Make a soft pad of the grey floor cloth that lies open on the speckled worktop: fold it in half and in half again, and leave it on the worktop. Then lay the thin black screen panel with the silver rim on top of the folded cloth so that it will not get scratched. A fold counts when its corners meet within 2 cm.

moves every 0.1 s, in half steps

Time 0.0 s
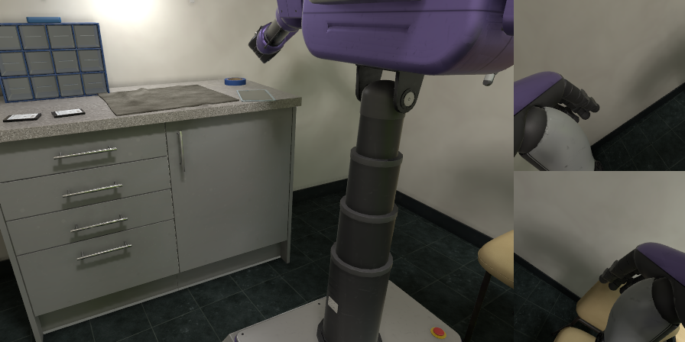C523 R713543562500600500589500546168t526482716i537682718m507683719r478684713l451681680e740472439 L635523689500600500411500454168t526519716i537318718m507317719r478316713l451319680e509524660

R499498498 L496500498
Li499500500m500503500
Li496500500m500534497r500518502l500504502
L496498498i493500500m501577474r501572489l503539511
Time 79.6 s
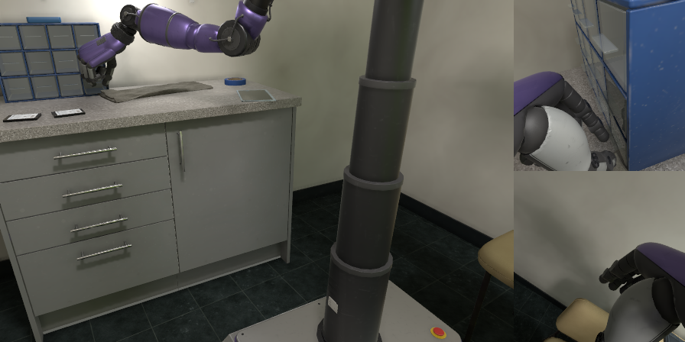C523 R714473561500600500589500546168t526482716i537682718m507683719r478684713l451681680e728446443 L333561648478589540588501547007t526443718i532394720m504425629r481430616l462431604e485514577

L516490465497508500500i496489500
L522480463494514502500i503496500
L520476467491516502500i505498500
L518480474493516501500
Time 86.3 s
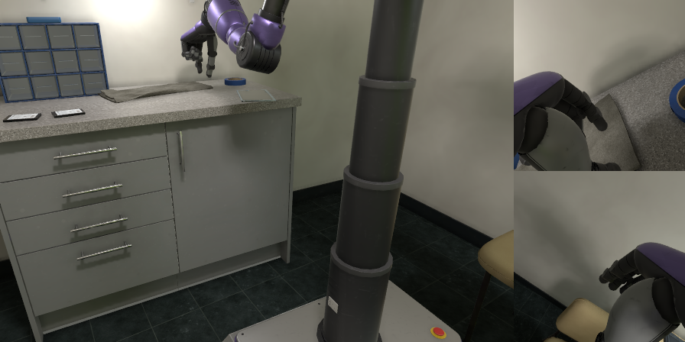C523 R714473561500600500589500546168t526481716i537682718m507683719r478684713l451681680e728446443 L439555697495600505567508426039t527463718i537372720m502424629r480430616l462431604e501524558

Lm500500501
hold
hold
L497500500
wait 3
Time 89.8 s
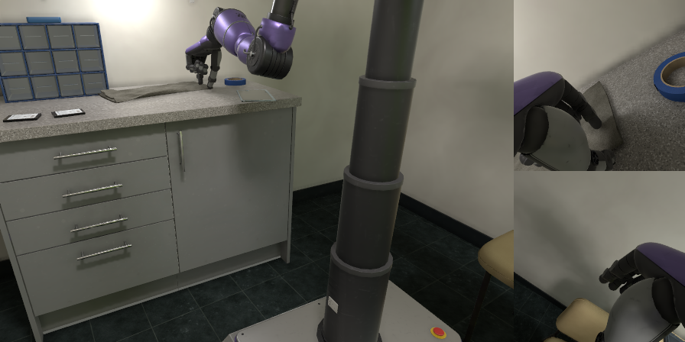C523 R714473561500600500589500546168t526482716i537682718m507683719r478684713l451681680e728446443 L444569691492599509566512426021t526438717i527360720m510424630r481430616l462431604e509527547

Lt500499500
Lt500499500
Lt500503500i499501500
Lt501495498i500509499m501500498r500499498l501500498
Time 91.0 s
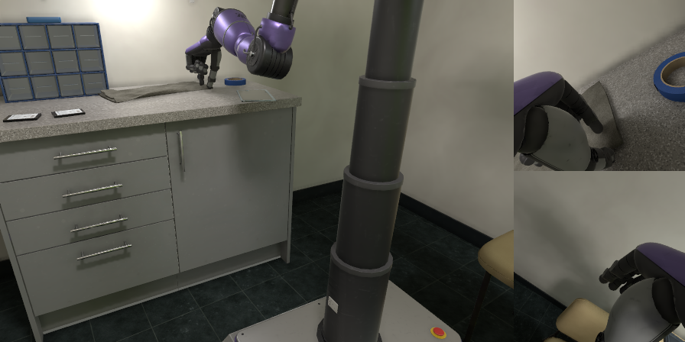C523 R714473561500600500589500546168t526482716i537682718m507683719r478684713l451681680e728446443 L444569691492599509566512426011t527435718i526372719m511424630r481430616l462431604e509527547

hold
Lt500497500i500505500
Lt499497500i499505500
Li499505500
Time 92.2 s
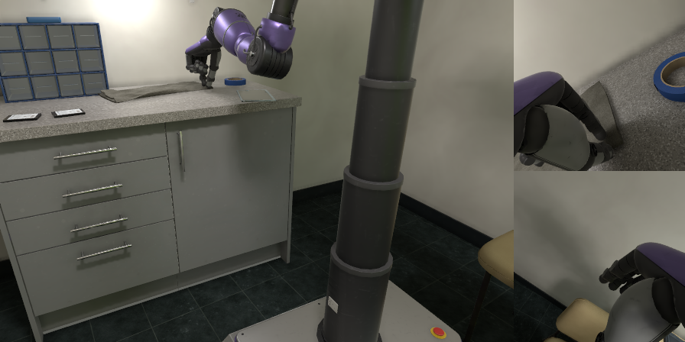C523 R714473561500600500589500546168t526482716i537682718m507683719r478684713l451681680e728446443 L444569691492599509566512426000t526427718i528390720m511424630r481430616l462431604e509527547

Li501507500
Li501506500
Li501506500
Lt500496500i500506500
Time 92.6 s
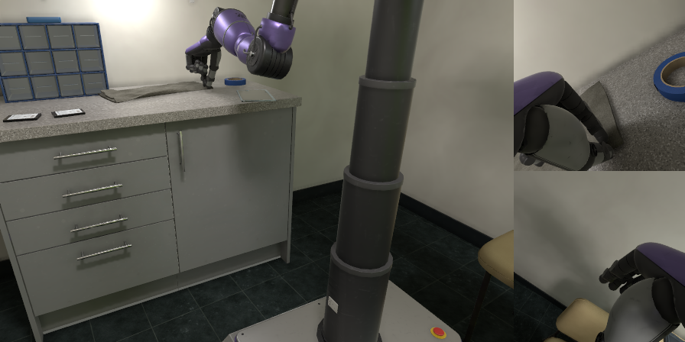C523 R714473561500600500589500546168t526482716i537682718m507683719r478684713l451681680e728446443 L444569691492599509566512426000t526427718i529397720m510424630r481430616l462431604e509527547

Li500506500r501500500
Li500507500
Li500507499
Li501508499m501500500
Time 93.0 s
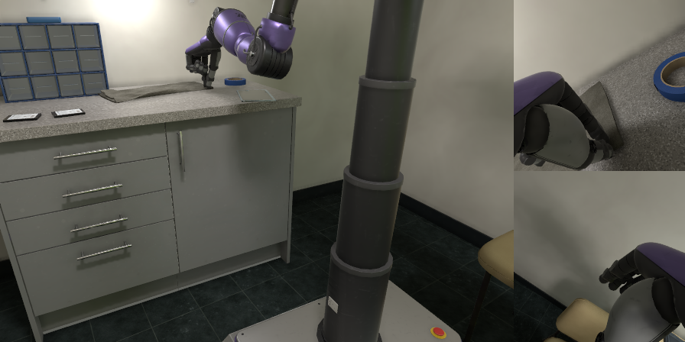C523 R714473561500600500589500546168t526482716i537682718m507683719r478684713l451681680e728446443 L444569691492599509566512426000t526426719i529403721m510424630r482430616l462431604e509527547

Li500509499r501500500
hold
Lt501489496i501512496m500500499r500500499l501500499
Lt503475491i504523491m500500495r500500495l501500496
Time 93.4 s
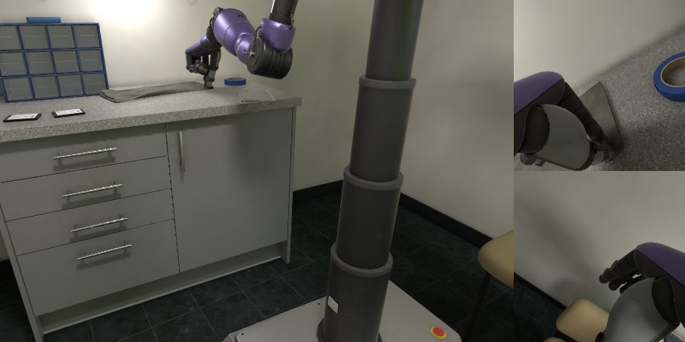C523 R714473561500600500589500546168t526482716i537682718m507683719r478684713l451681680e728446443 L444569691492599509566512426000t526429719i529409720m511424629r483430615l463431604e509527547

Lt504462485i506533486m500501494r500500495l501499495
Lt505458484i507534485m500500494r500500495l501499496
Lm501500494r500500495l501499496
Lt505460484i507536484m501500494r500499495l501499496
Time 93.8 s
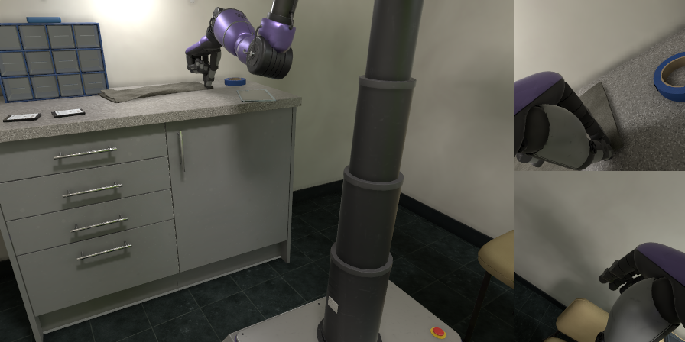C523 R714473561500600500589500546168t526482716i537682718m507683719r478684713l451681680e728446443 L444569691492599509566512426000t525427719i529408720m511424621r483430608l463430598e509527547

Lt505462484i507536484r500500496
L499494498t503477490i504522490m500500501r499500500l501500500
L497490500t501508498i499493499m499500508r500501504l500501503
L496486501t502518499i499486498m499500505r500499507e500500510
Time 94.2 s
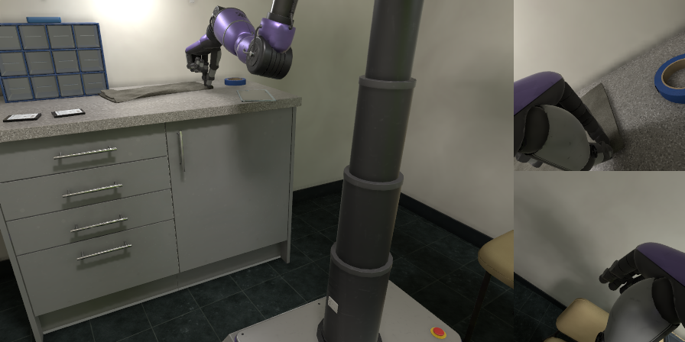C523 R714473561500600500589500546168t526482716i537682718m507683719r478684713l451681680e728446443 L444568691492599509566512426000t526427717i529407719m511425622r483430608l463430597e509527547

L496484501499502498500t501526500i498476500m500500504r500499506l500501503e495500514
L492484503496504495500t500521501i498479501m500500504r500500504l500500503e487496525
L491488507491506492500r500500503l500500503
L492490506m500499504l500500503
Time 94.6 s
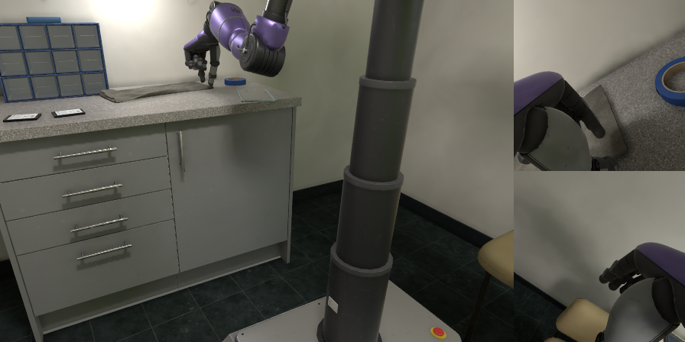C523 R714473561500600500589500546168t526482716i537682718m507683719r478684713l451681680e728446443 L443564692495600505564507423023t526453718i527383719m511424628r483430615l462431602e504525550

L496494501498502497500
L497496502t500501500l501501502
L494498505
L492504506
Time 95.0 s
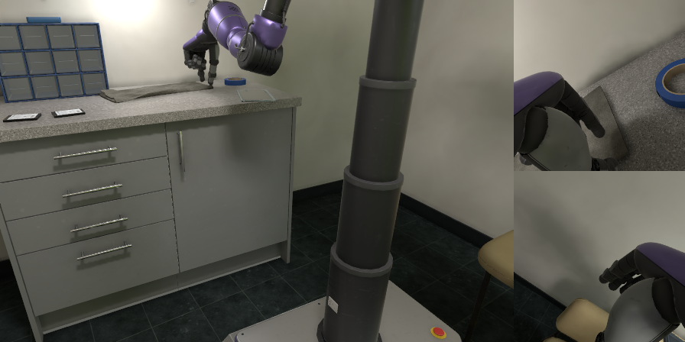C523 R714473561500600500589500546168t526482716i537682718m507683719r478684713l451681680e728446443 L443564693496600505563506423025t527454718i527382720m511424630r483430616l463432604e502525552

L491508505
L494510502
L499510498
L500512497m499500500
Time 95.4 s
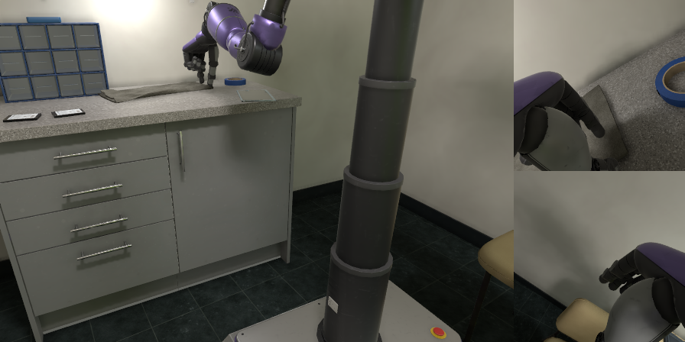C523 R714473561500600500589500546168t526482716i537682718m507683719r478684713l451681680e728446443 L442566694497600505563506423025t527454718i527382720m511424630r483430616l463432604e502525552

L499516498
L497516500
L497514500
L499510498i501500500m499500500
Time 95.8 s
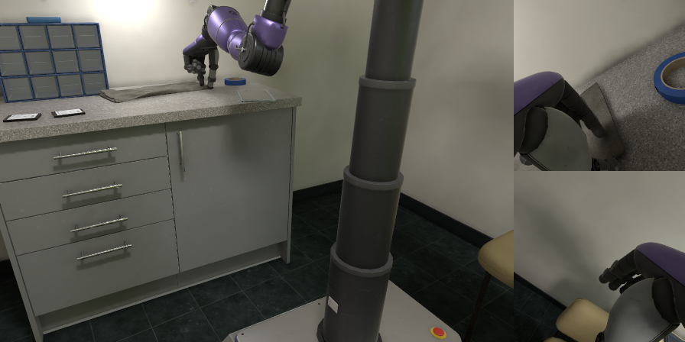C523 R714473561500600500589500546168t526482716i537682718m507683719r478684713l451681680e728446443 L442569694496600505563506423025t527454718i527382720m511424630r483430616l463432604e502525552

L499508498i501500500
L499506498i499500500
hold
Li498500500m501500500
Li498500500
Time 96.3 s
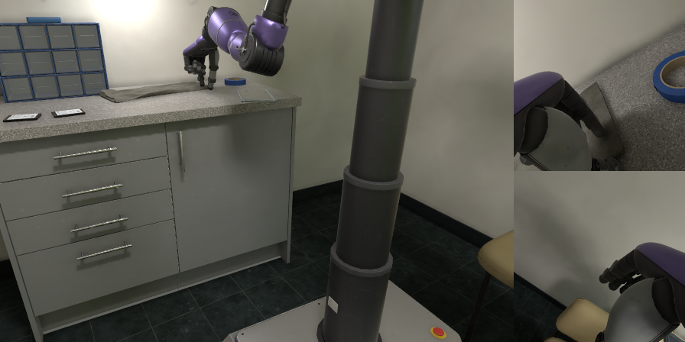C523 R714473561500600500589500546168t526482716i537682718m507683719r478684713l451681680e728446443 L442570694496600505563506423025t527454718i527382720m511424630r483430616l463432604e503525551

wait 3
L498504497
Lt500495500i500506500
L499504496
L501504494i501507500
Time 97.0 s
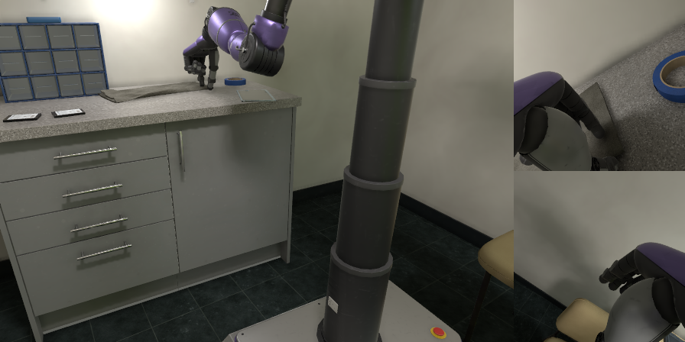C523 R714473561500600500589500546168t526482716i537682718m507683719r478684713l451681680e728446443 L442570694496600505563507423022t527452718i526383720m511424630r483430616l463432604e503525551

L502504493t500496500i501507499
L502504493i501507499
L504504495t499496500i500507499
L504504495t499496500i500505500
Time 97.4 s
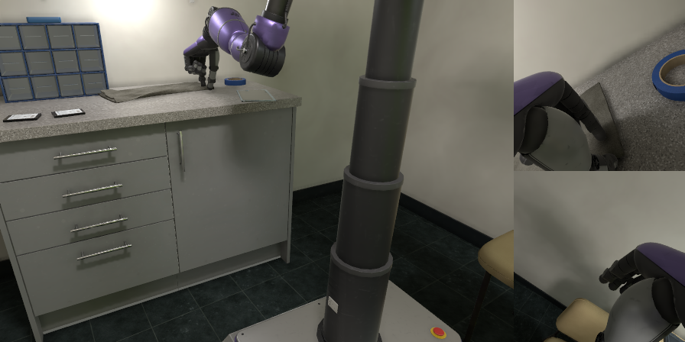C523 R714473561500600500589500546168t526482716i537682718m507683719r478684713l451681680e728446443 L443570693496600505563507423013t527446718i527391719m511424630r483430616l463432604e504525550

L504506495t500496500i500505500
L502506493t500496500i500505500
L502508493t500496500i501507500
L502508493t500496500i501507500
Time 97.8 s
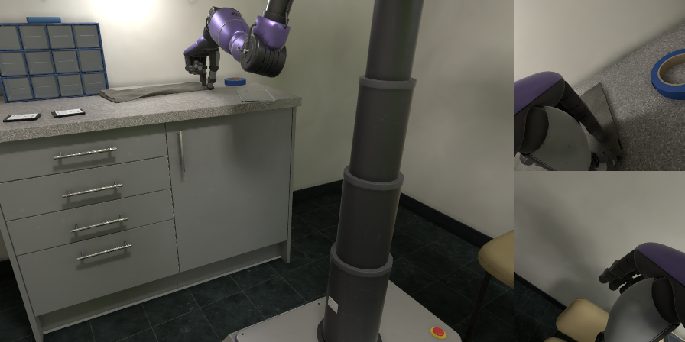C523 R714473561500600500589500546168t526482716i537682718m507683719r478684713l451681680e728446443 L443570692496600506563507423007t526442718i527394720m511424630r483430616l463432604e504525549

L502508493t500495500i500502499
L504508492t500495500
L504508492t500494500
L502508493t500495500
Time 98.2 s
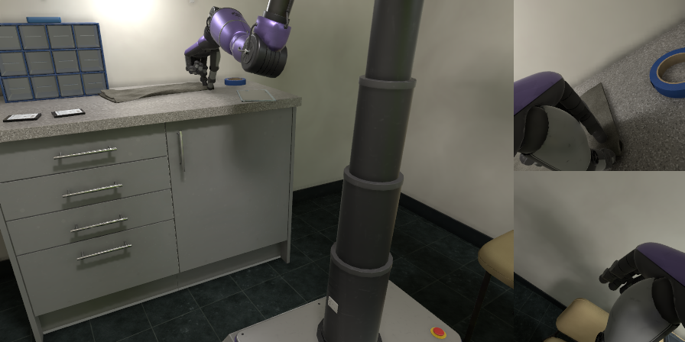C523 R714473561500600500589500546168t526482716i537682718m507683719r478684713l451681680e728446443 L444570691496600506563507423002t526437718i527395720m511423630r483430616l463432604e505526548

L504508495t500494500
L504508495t500494500
Lt500494500
Lt500494499
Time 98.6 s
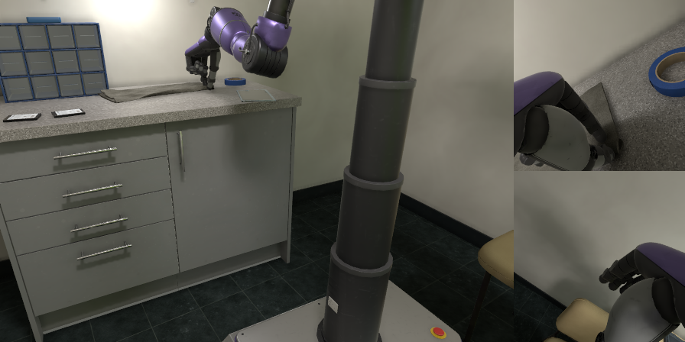C523 R714473561500600500589500546168t526482716i537682718m507683719r478684713l451681680e728446443 L445570690496600506563507423000t525432719i527393720m511423630r483430616l463432604e506526547

Lt501493499
Lt501494499
Lt501495500
Lt501495498i501508498m500500499r499500499
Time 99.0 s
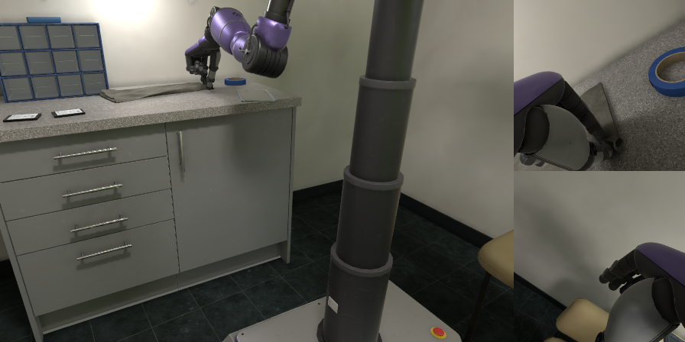C523 R714473561500600500589500546168t526482716i537682718m507683719r478684713l451681680e728446443 L445570690496600506563507423000t525426718i527393720m511423630r483430616l463432604e505526547

Lt503482493i504521493m500500495r499499495l500499496
L499508498t504470487i506533488m500501494r500500495l501499495
Lt504468486i506535487m500501494r500500495
Lm500500494r500499495l501499496
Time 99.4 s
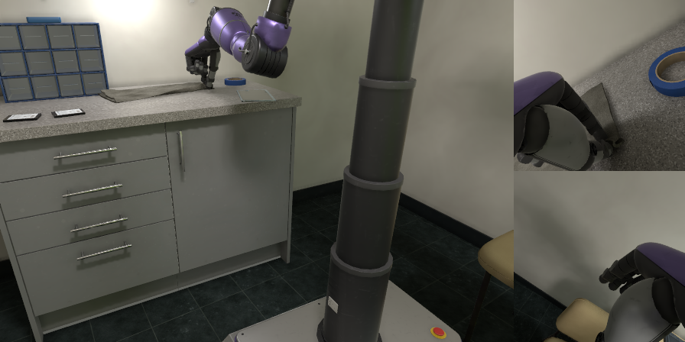C523 R714473561500600500589500546168t526482716i537682718m507683719r478684713l451681680e728446443 L445570690496600505563507423000t527424717i528398719m511424624r483429611l463431599e505526547

Lm500500494r500499495l501499496
Li506532487m500500495r500499495l501499496
Lm500500495r500499495l500499496
L500506497m500500495r499499495l500499496
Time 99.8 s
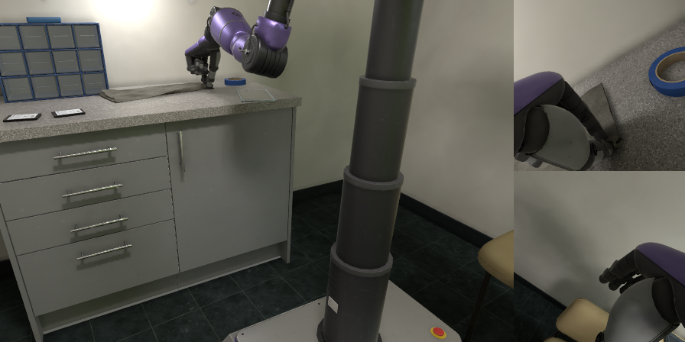C523 R714473561500600500589500546168t526482716i537682718m507683719r478684713l451681680e728446443 L445570690496600505563507423000t527424717i529398719m511423618r483429604l463429594e505526547

L503504490499502498500m500500495r499499495l500499496
L506502478499506498500m500499495r499499496l500499496
L508500461499510498500m500499496r500498497l500499497
L506502449499512498500m500498497
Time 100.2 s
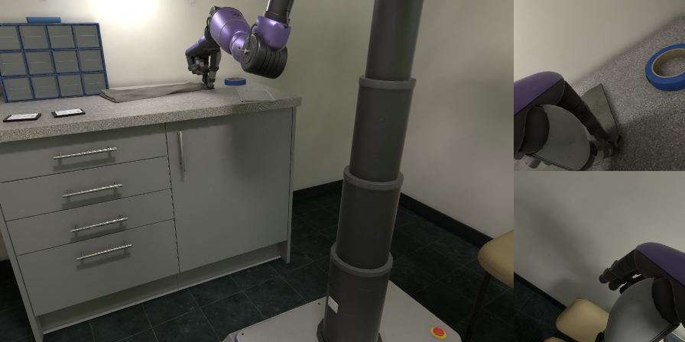C523 R714473561500600500589500546168t526482716i537682718m507683719r478684713l451681680e728446443 L446570686495600505560507420000t527424717i529398719m512422611r482427599l462427589e505525542

L506502445500514497500r500497499
L506502445499514496500
L503500445499514496500
L503498445499514496500
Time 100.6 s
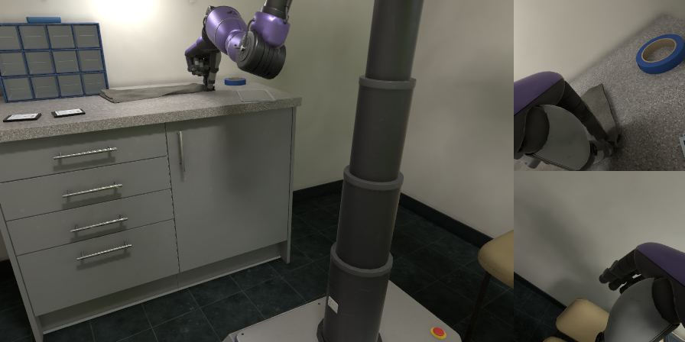C523 R714473561500600500589500546168t526482716i537682718m507683719r478684713l451681680e728446443 L448569675496600506551507414000t527424717i529398719m512421610r483425598l461427589e502523527

L502498443499514496500
L499500443498512497500
L496500445499512498500
L496500445500514497500
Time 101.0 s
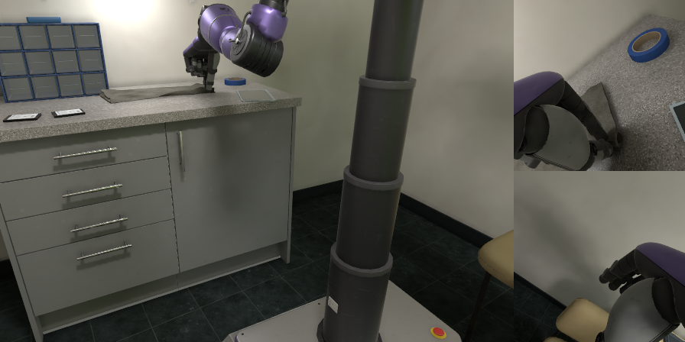C523 R714473561500600500589500546168t526482716i537682718m507683719r478684713l451681680e728446443 L448569663496600506542507410000t527424717i529398719m512421610r483425598l461427589e499518513

L494500444499514496500
L493500445499514496500
L491502449499512496500
L492502453499510496500
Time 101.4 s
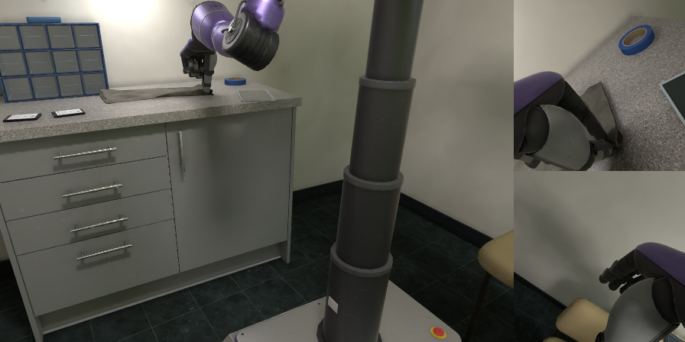C523 R714473561500600500589500546168t526482716i537682718m507683719r478684713l451681680e728446443 L447569651497600507533507406000t528424717i529398719m512421610r483425598l461427589e495512500

L495500471498508497500
L496500488
L498500497499500498500
hold
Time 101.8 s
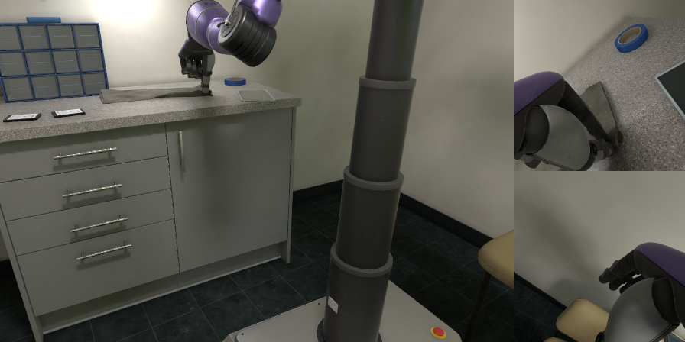C523 R714473561500600500589500546168t526482716i537682718m507683719r478684713l451681680e728446443 L447569647498600506529507405000t528424717i529398719m512421610r483425598l461427589e493509496

hold
Lt502478490i503525490m500501503r499501502l501501502
L499500496t500501497i500507496m500503507r499501506l502505505
L501500494t499521501i498492500m500505513r500502510l501503509
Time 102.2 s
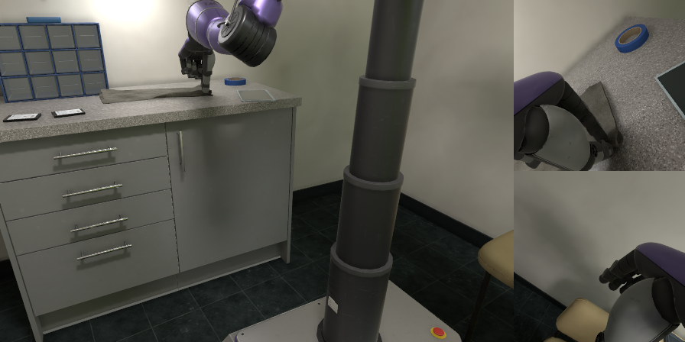C523 R714473561500600500589500546168t526482716i537682718m507683719r478684713l451681680e728446443 L447569647498600506530506405000t527426716i528399718m512423613r482426601l462429591e493509496

L499500493t499524501i498488501m499501515r500503514l501502512
L499500493t499523502i498486502l501501509
L499500493t500509501i499495501m499498506r500502506l501501506
L499500493t501501500m500499503r500501502
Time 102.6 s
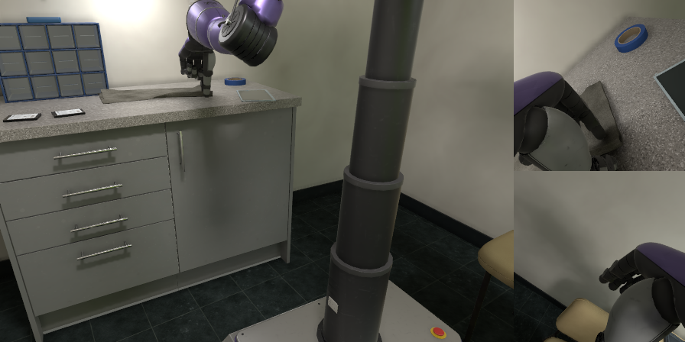C523 R714473561500600500589500546168t526482716i537682718m507683719r478684713l451681680e728446443 L447569646498600506530507405019t526450717i526386720m511424627r482429614l463432603e494509495

L499498493m500500502
L499484493t500499500e512510509
L496468495t500498500i500504499
L480454498502490499500t500496500i501507499
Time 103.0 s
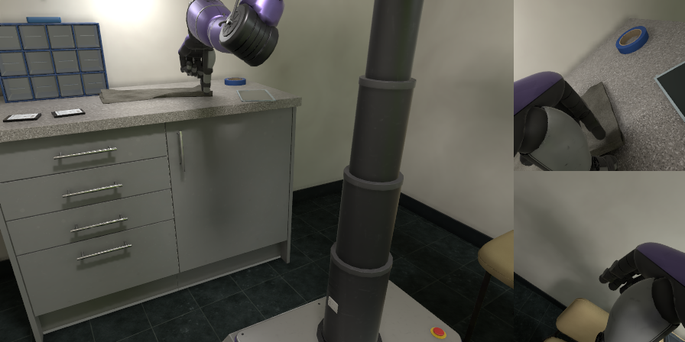C523 R714473561500600500589500546168t526482716i537682718m507683719r478684713l451681680e728446443 L447565645498600507530507405017t527449718i527387720m511424629r482430615l463432604e494509494

L460446498502480499500t500496500
L443456498502474499500t500496500i500504500e531536547
L433468501503470500500t500496500i500502500e563560575
L427480501503468500500m499500501e581568594
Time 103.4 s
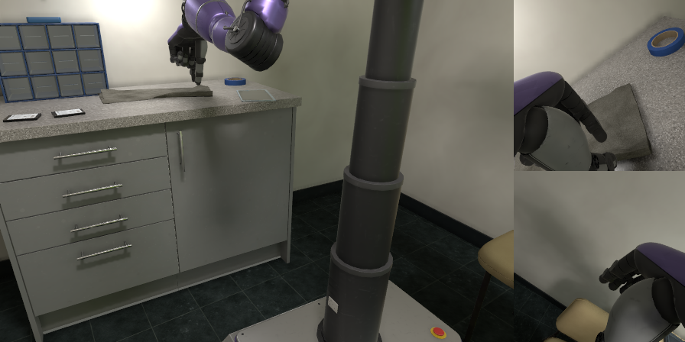C523 R714473560500600500589500546168t526481716i537682718m507683719r478684713l451681680e728446443 L438556644498600509545509411010t527444718i527393719m511424629r482430615l463432604e499514501

L427482501501466502500t500496499i501504499m499500499r500500499l500499499e583564610
L426482499501464504500t499500500i500500501m499500500r500500501l500499500e583558620
L426482499499464506500t500496499i501503499m499500499r500500499l501499499e583552630
L428484498501464504500t500501501i500499501m499500501r500500501l501500501e579542638
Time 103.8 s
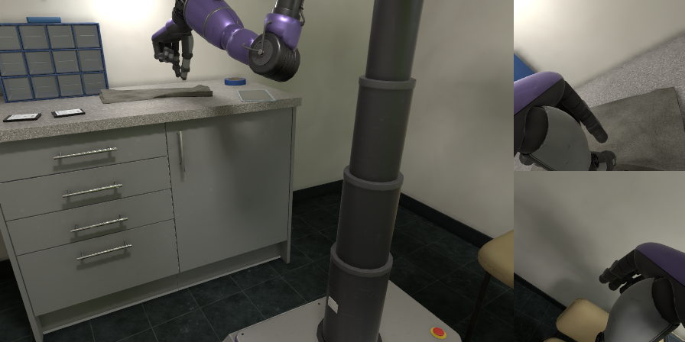C523 R714473561500600500589500546168t526481716i537682718m507683719r478684713l451681680e728446443 L420550645497599513568512428005t526441717i528395719m510424629r482430615l463431604e514526524

L428488498501464504500t500497500i501503500e577532642
L426494496502464503500e570520636
L425498495502466503500t500490497i501510497m500500498r500499498l500500498e549510609
L425500492502466503500t499500500i500501500m500499500r500500499l501500500
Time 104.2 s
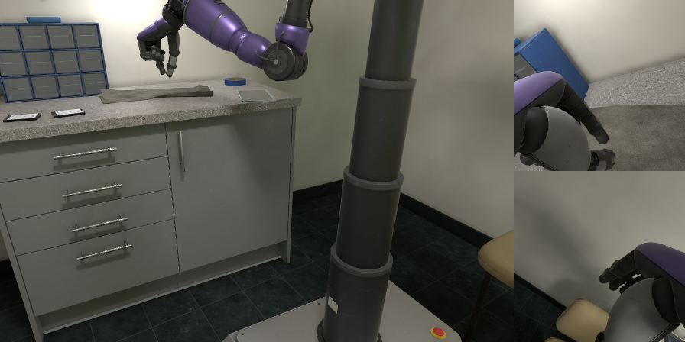C523 R714473561500600500589500546168t526482716i537682718m507683719r478684713l451681680e728446443 L405548644495598517585513448000t527437717i530400719m509424630r483430616l463432604e522529550

L424502490504464502500t500497499i500503499m500500499r500500499l500500499
L424500493507464502500t501491498i501509497m500500495r500499496l500499496
L425498495507466502500t502482495i503518494r500500495l501499495
L425498492505464504500t500505502i499494502m500500502r500500502l501500502
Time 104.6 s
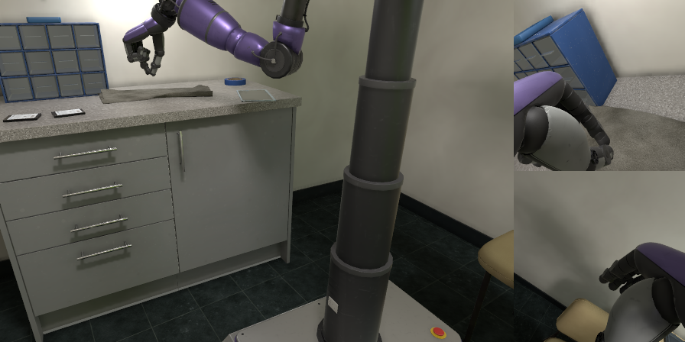C523 R714473561500600500589500546168t526482716i537682718m507683719r478684713l451681680e728446443 L388548643493597521595513473000t527429715i531408716m510424625r483429611l463431600e519528563

L425500492505464504500m500500504r500500504l500500503
L425502495507466502500i499491503r500500504l500500503
L425504495507466502500i499496501m500500502l500501501e499490551
L426510496507466502500m501500501e498488550
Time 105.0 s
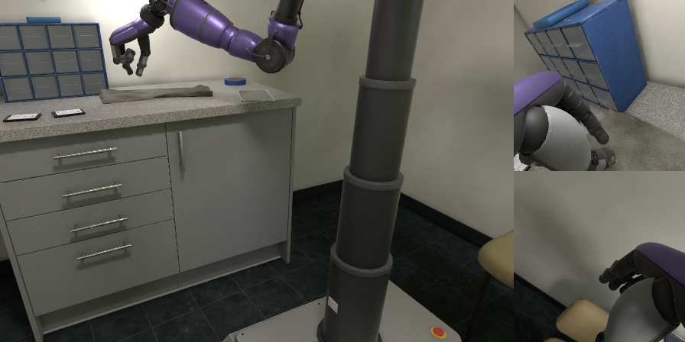C523 R714473561500600500589500546168t526482716i537682718m507683719r478684713l451681680e728446443 L372548642490596525599511498000t527438718i530399720m510424629r483430615l463431604e514525576

L426516496507466499500i499499500e499484561
L428520498509466498500i499500500e497478568
L429522500509466498500e496476566
L432520500509466498500e490478553
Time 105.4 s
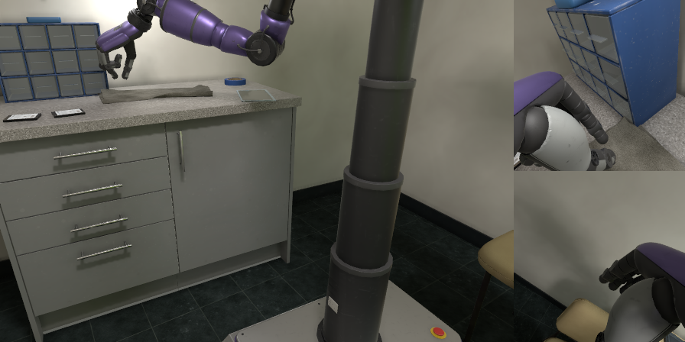C523 R714473561500600500589500546168t526482716i537682718m507683719r478684713l451681680e728446443 L357552642488594531597505523001t527438718i528398720m511424630r483430616l463432604e506519588

L437518501507468499500i499500500e480486520
L447514500506474501500e478496492
L460512498503482500500e482502481
L476508498501490502500e499506486
